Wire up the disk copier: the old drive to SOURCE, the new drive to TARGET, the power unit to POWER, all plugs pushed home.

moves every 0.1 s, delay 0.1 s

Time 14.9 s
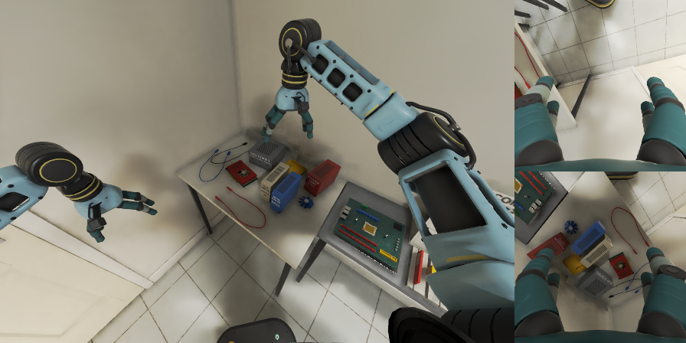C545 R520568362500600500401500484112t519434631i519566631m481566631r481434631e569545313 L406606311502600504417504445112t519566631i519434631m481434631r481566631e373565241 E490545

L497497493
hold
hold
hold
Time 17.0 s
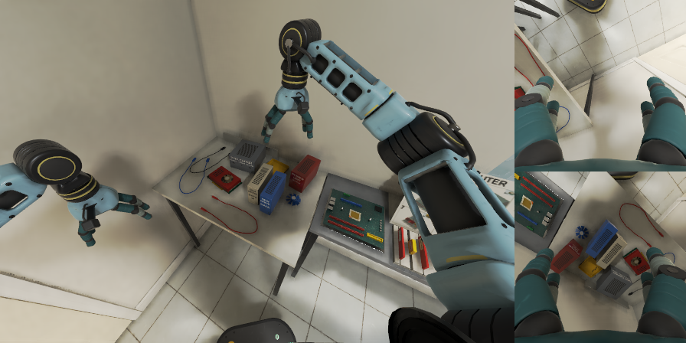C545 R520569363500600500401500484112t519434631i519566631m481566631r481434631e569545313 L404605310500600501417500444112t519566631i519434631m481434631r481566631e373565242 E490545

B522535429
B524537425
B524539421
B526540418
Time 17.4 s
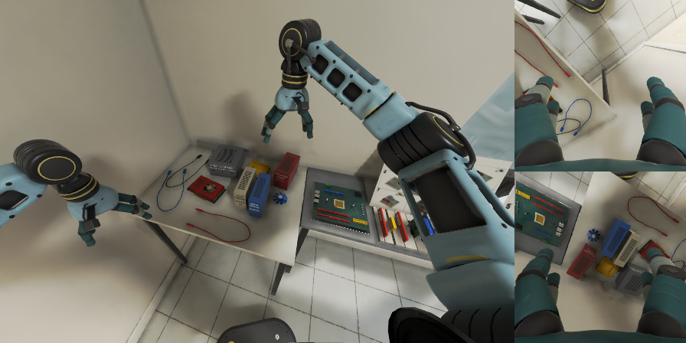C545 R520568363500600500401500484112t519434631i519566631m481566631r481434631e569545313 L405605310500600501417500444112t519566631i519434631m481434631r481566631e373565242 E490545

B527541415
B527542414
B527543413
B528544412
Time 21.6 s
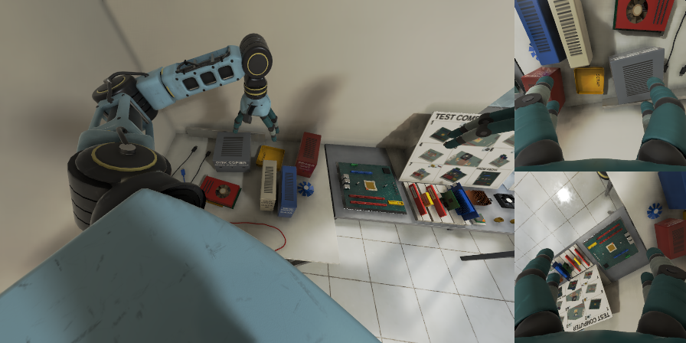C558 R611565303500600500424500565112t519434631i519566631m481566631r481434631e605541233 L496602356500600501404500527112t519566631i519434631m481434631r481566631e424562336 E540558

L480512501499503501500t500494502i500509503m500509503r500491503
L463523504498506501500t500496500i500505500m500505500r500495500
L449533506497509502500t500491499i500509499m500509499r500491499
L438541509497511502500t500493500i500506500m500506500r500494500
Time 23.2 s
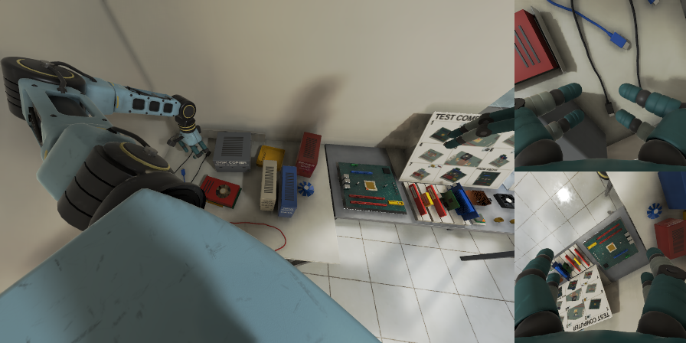C558 R611565303500600500424500565112t519434631i519566631m481566631r481434631e606541233 L426653369491599488424501565035t519526612i519474612m481474612r481525613e405549323 E540558

L493542499r500500497
L499527498
L502515498
Lt500500499
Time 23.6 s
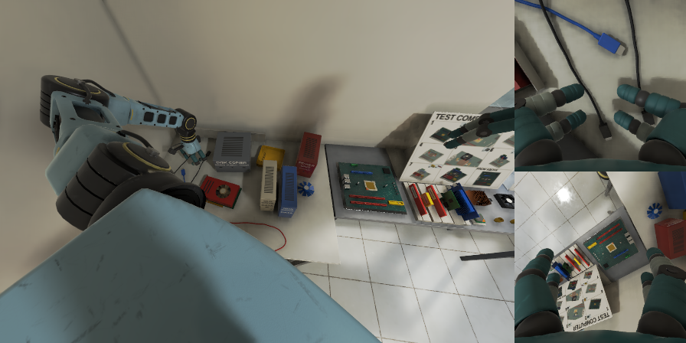C558 R611565303500600500424500565112t519434631i519566631m481566631r481434631e605541233 L424664368489599487426501567034t519525610i519475610m481475610r481525610e407556325 E540558

L501501498
hold
hold
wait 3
L501499499
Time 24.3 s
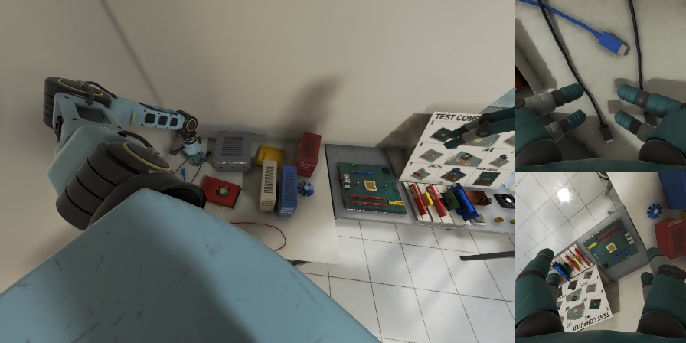C558 R611565303500600500424500565112t519434631i519566631m481566631r481434631e605541233 L424664368489599488426500567034t519525609i519475610m481475610r481525610e407556325 E540558

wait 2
L505506504500501500500t500495500i500503499m500503499r500496499
L510513508
L513519510500502500500t500495500i500503499m500503499r500496499
L512520509t500495500i500505500m500505500r500495500
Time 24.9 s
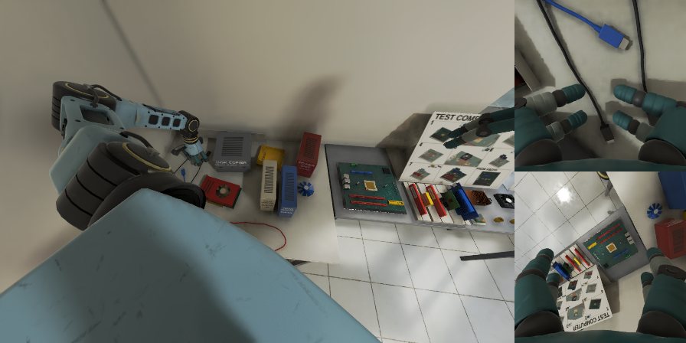C558 R611565303500600500424500565112t519434631i519566631m481566631r481434631e605541233 L426667371489599487427501568027t519520609i519477609m481477609r481522609e409561326 E540558

L509519507i500505500m500505500r500495500
L505516503t500499500i500503500m500503500r500498500
Lt500497499i500504498m500504498r500496498
L501505499t500495500i500505500m500505500r500495500
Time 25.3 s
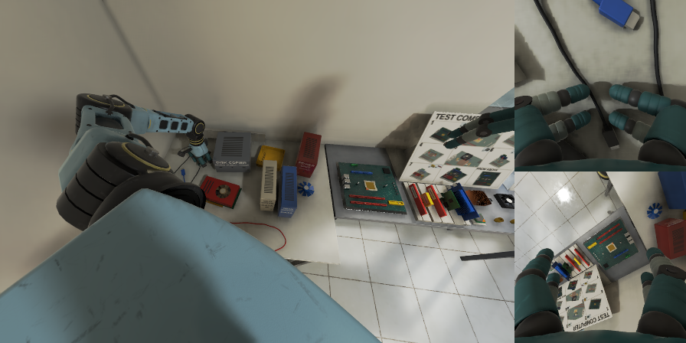C558 R611565303500600500424500565112t519434631i519566631m481566631r481434631e605541233 L428673372489599488427501569019t519517609i519482609m481482609r481518608e412567327 E540558

hold
L500501499t500495500i500504501m500504501r500496501
Lt500495500i500505500m500504501r500496501
Lt500495500i500505500m500504501r500496501
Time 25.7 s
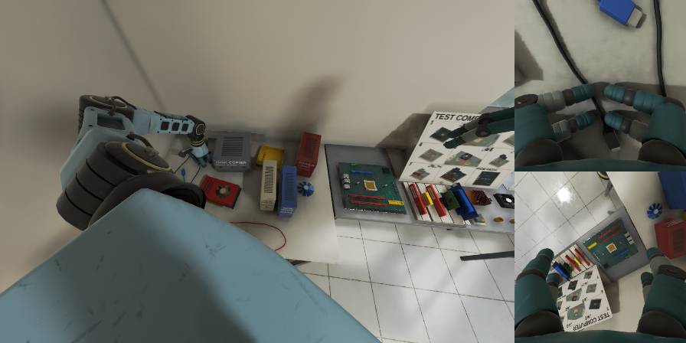C558 R611565303500600500424500565112t519434631i519566631m481566631r481434631e605541234 L428673373489599488427500569006t519510609i519487609m481487608r481512608e412567328 E540558

Lt500495500i500505500m500504501r500496501
Lt500496500i500505500m500504501r500496501
Lt500495500i500505500m500504501r500496501
Lt500495500i500505500m500504501r500496501
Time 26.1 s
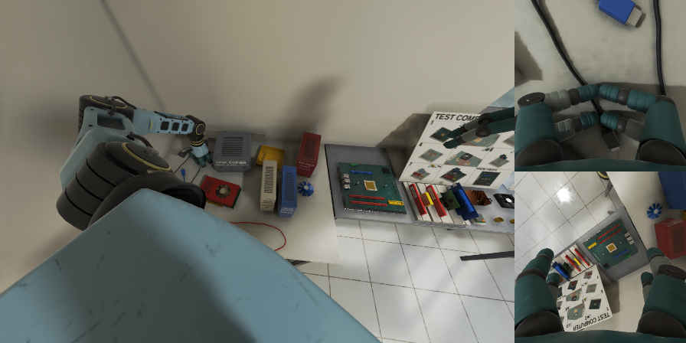C558 R611565303500600500424500565112t519434631i519566631m481566631r481434631e605541234 L428673373489599488427500569000t519505610i519492610m481492608r481507608e412567328 E540558

L495499498i500506500m500504501r500496501
L489498498t500496499m500505501r500495501
L482500498i500508498m500505500r500495500
L478502498t500497497i500504496m500501498r500499498
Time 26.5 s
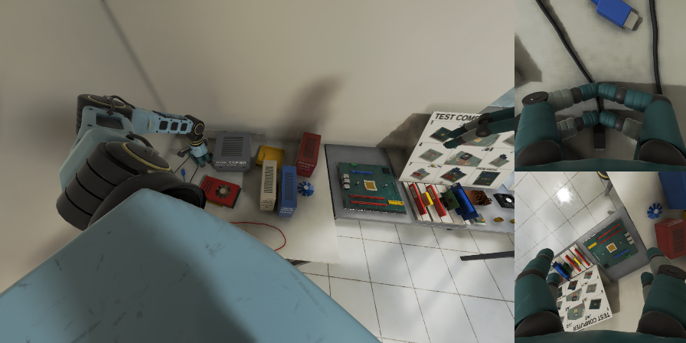C558 R611565303500600500424500565112t519434631i519566631m481566631r481434631e605541234 L426672373489599488427500569000t519504612i519493613m481493611r481506611e411566327 E540558

L482503498t500501497i500500496m500498498r500502498
Lt500509498i500493497m500493499r500508499
Lt500513498i500490497m500490500r500512500
Lt500512499i500491499m500490501r500512501
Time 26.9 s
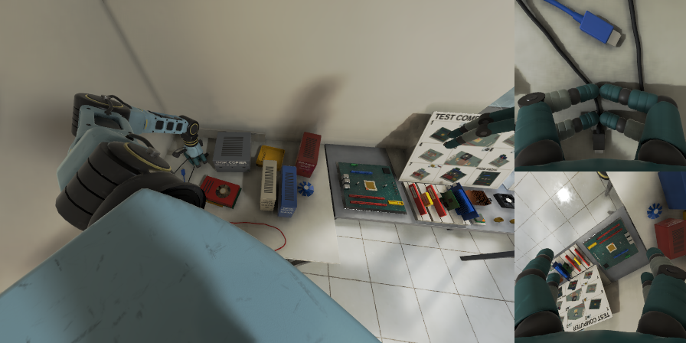C558 R611565303500600500424500565112t519434631i519566631m481566631r481434631e605541233 L422673373489599488427500569008t519512610i519488610m481489608r481511608e411565327 E540558

Lm500490501r500511501
Li500497500m500492502r500508502
Lm500493502r500507502
L500499499
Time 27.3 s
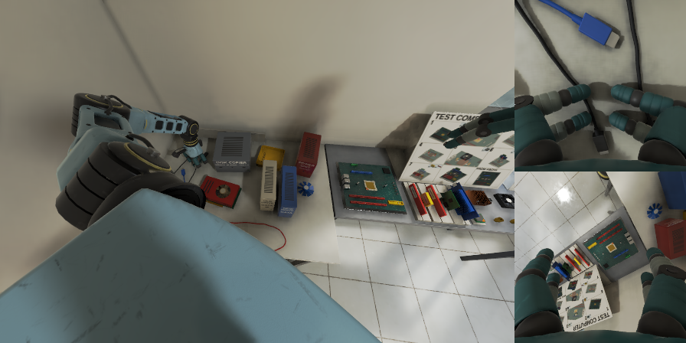C558 R611565303500600500424500565112t519434631i519566631m481566631r481434631e605541234 L422673373489599488427500569021t519519609i519482609m481481608r481519608e411565327 E540558

L500492499m500496502r500504502
L501484498500498500500i500499500
L503479497500487500500m500499501r500501501
L504478496500475500500t500501500i500499500m500502500r500498500
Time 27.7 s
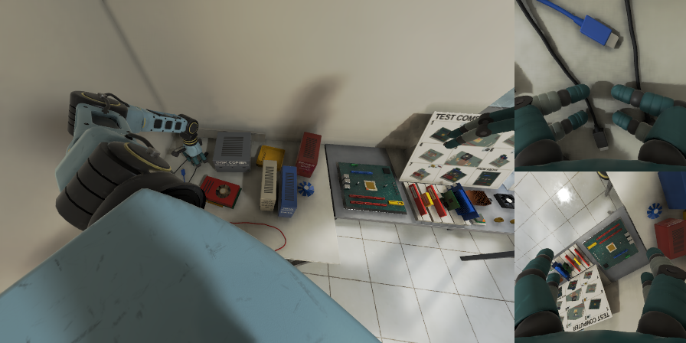C558 R611565303500600500424500565112t519434631i519566631m481566631r481434631e605541233 L422670372489599488425500566022t519519609i519481609m481477610r481523610e410563326 E540558

L505482495500468500500r500497500
L506486496500470500500m500502500
L504491497499479500500
L503495498499488500500
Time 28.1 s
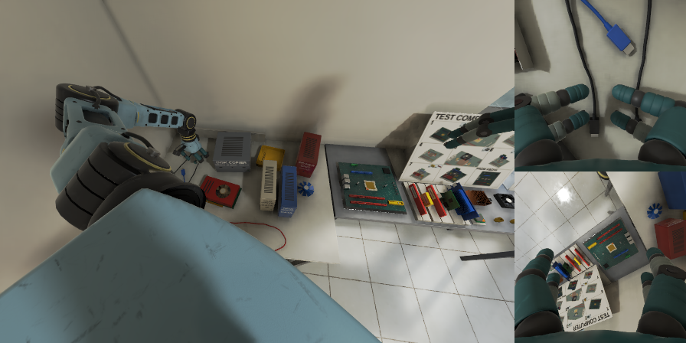C558 R611565303500600500424500565112t519434631i519566631m481566631r481434631e605541233 L424665371493599485409500541023t519520609i519481609m481480609r481520609e408559326 E540558

hold
hold
hold
hold
L505507502500503500500i500501499m500501499r500499499
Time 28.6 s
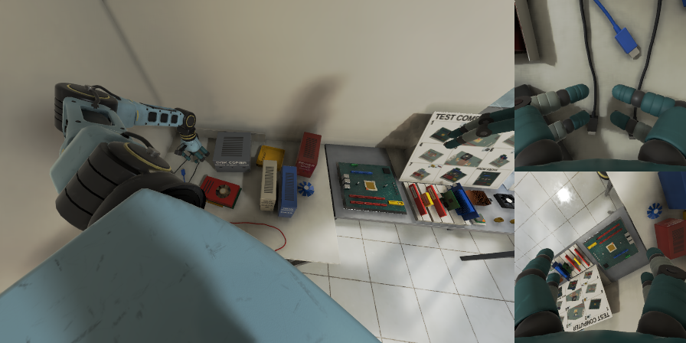C558 R611565303500600500424500565112t519434631i519566631m481566631r481434631e605541233 L424665371494599484407500536023t519520609i519481609m481480609r481520609e408559326 E540558

L509515505500505500500t500498499i500504498m500504498r500496498
L512519506501506500500t500499500i500501500m500501500r500499500
L512518505501505500500t500497499i500505498m500505498r500495498
L509516503t500498501i500501501m500501501r500499501
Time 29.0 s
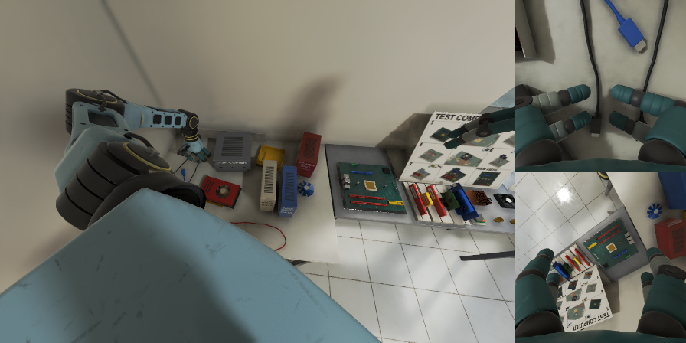C558 R611565303500600500424500565112t519434631i519566631m481566631r481434631e605541233 L427669373494599484409500541020t519519609i519483608m481482609r481518609e411565327 E540558

L506513501t500497499i500504498m500505498r500495498
L503509500t500500501i500499501m500499501r500501501
Lm500499501
hold
